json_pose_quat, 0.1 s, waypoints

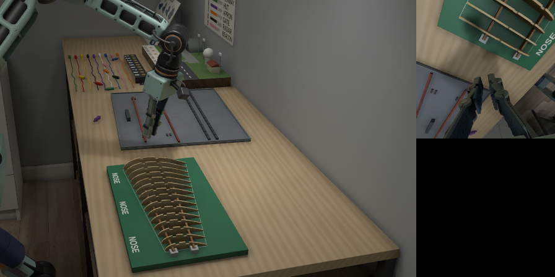R 496 70 950, -20 19 -96, -73 -68 2, 14. Base. Camera 253 -1248 1537, 27 87 -42, 96 -29 3
{"arm": {"position": [0.496, 0.070, 0.950], "rotation": [0.046, -0.906, 0.398, 0.133], "gripper": 0.014}, "base": [0.000, 0.000, 0.000]}

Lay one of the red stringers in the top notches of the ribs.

{"arm": {"position": [0.504, 0.210, 0.946], "rotation": [0.097, -0.797, 0.585, 0.119]}}
